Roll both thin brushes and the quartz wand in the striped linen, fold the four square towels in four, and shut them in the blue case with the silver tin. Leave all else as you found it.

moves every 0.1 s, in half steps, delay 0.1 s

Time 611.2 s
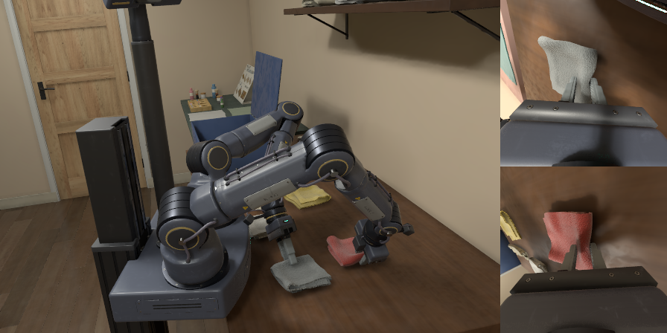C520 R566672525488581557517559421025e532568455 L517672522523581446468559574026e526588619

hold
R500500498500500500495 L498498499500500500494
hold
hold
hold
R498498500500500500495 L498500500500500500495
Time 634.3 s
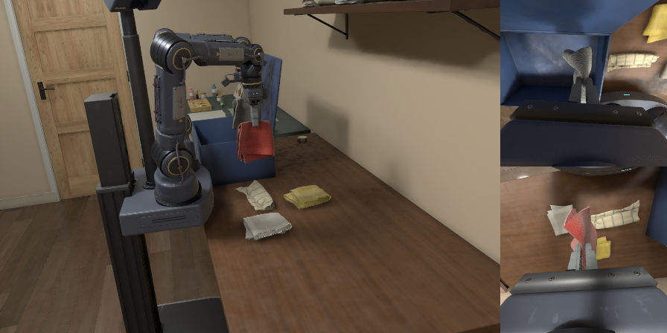C520 R498592614500600500486500599007e446522558 L490592724500600500514500401008e414523710

hold
hold
hold
hold
hold
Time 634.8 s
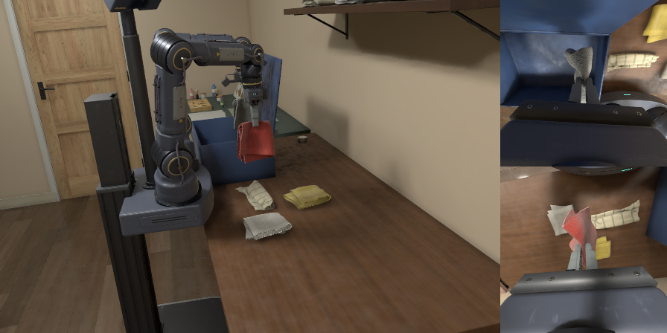C520 R498592614500600500486500599007e446522558 L491592724500600500514500401008e414523710

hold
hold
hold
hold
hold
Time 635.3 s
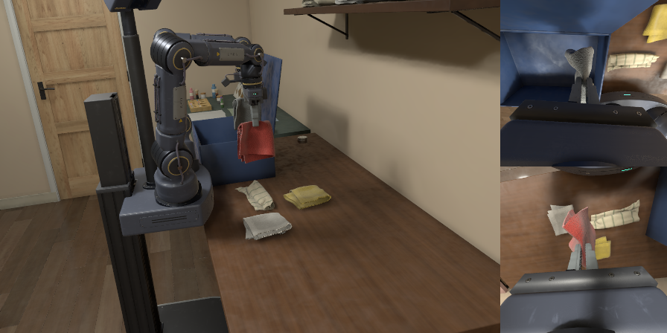C520 R498592614500600500486500599007e446522558 L491592724500600500514500401008e414523710

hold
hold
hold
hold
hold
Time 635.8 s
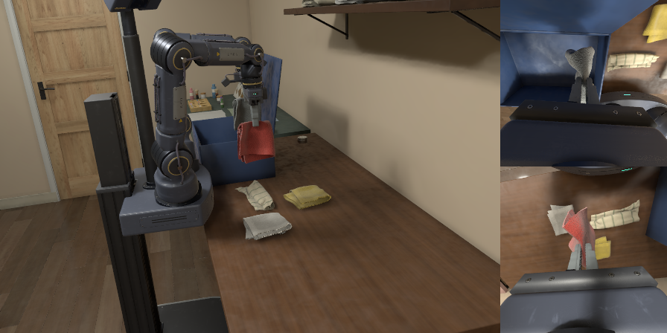C520 R498592614500600500486500599007e446522558 L491592724500600500514500401008e414523710

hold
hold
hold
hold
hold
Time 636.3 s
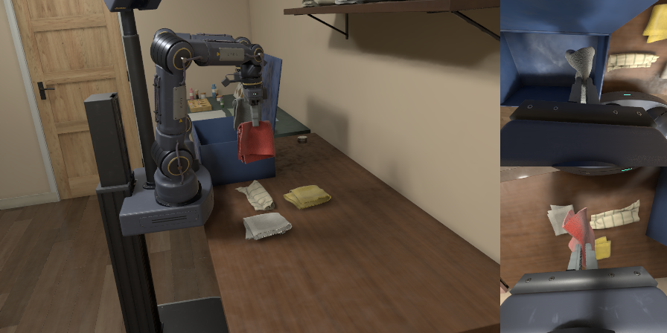C520 R498592614500600500486500599007e446522558 L491592724500600500514500401008e414523710

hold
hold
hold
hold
L496498507
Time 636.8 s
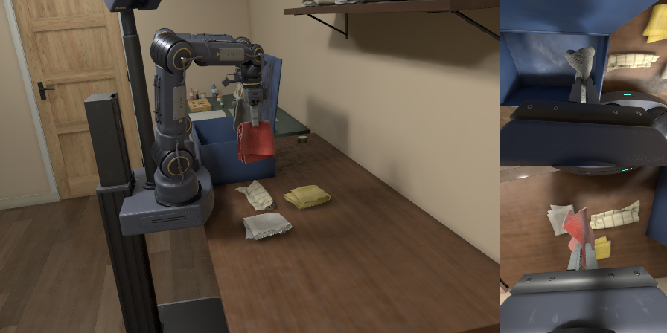C520 R498592614500600500486500599007e446522558 L491592724500600500514500401008e414523710

L492500518
L489500532500498500500
L488500540
L484500551500498500500
L482500560
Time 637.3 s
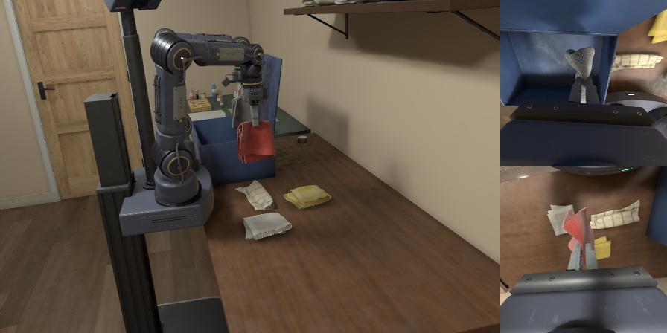C520 R498592614500600500486500599007e446522558 L489592732500600499514500401008e414523710

L481500565502498500500
L481500565502496500500
L481500565
L481500565
L481500565500498500500
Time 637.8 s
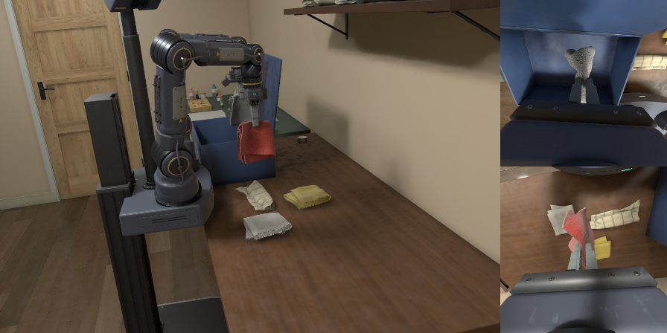C520 R498592614500600500486500599007e446522558 L485593749500600500516500401008e416524713

L479500565500496500500
L481500565
L481500565
L481500565502498500500
L481500565502496500500
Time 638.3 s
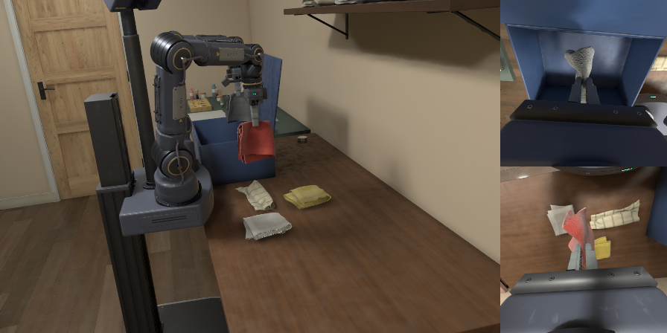C520 R498592615500600500486500599007e446522558 L481593767500600499518499402008e419527718

L481500565
L481500565
L481500565500498500500
L481502563500496500500
L481508563e510528539
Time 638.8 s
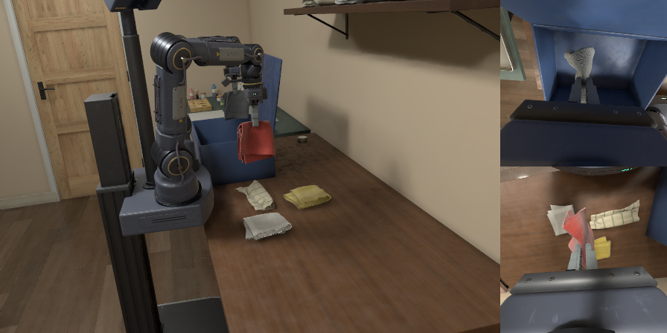C520 R498592615500600500486500599007e446522558 L476594784500600499519499402008e423531726

L482516560e508530541
L485532553502498500500
L489544544
L490552535
L490556527
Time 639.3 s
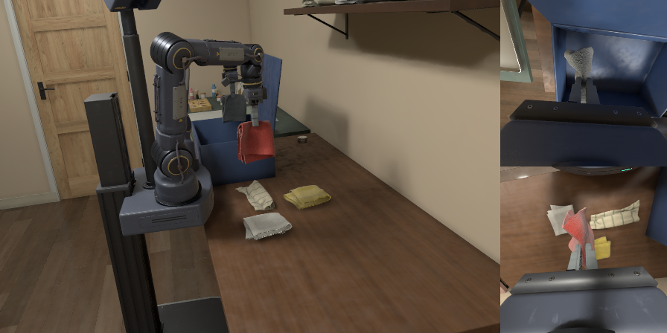C520 R498592615500600500486500599007e446522558 L473602799500600500521500402008e426539736

L490558525
L492558525
L492560525
L492560525
L490560527
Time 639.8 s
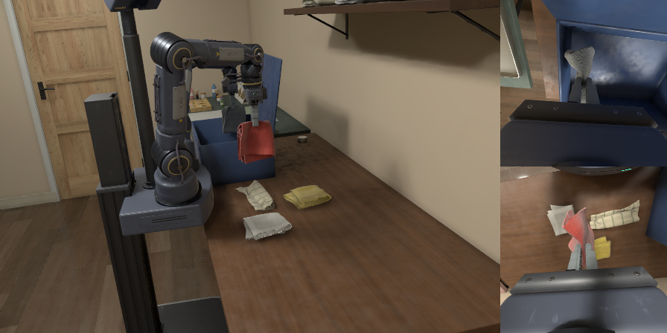C520 R498592615500600500486500599007e446522558 L471618806500600500521500402008e427545742

L491556531
L492548527
L493538522
L494526516
L495518512
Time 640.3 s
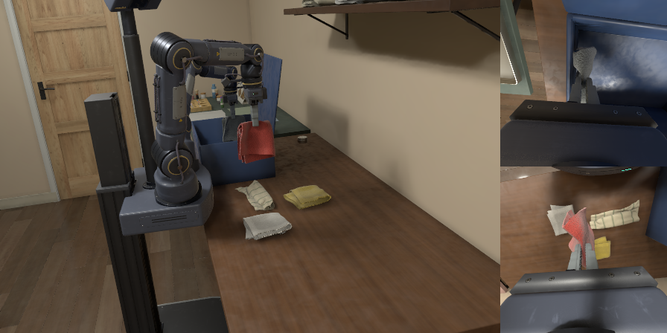C520 R498592615500600500486500599007e446522557 L470632814500600500521500402008e429553749

L497508505
hold
hold
hold
hold
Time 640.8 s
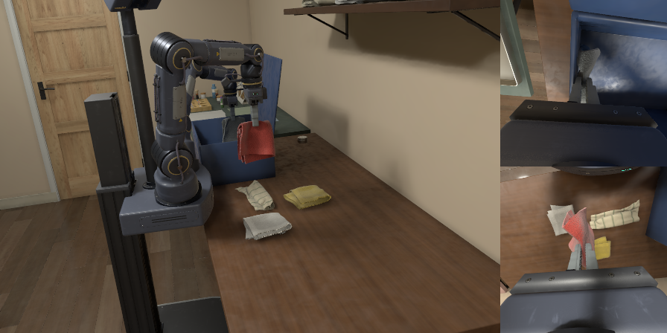C520 R498592615500600500486500599007e446522557 L469634815500600500521500402008e430556750

hold
L499496496
hold
hold
L500496498
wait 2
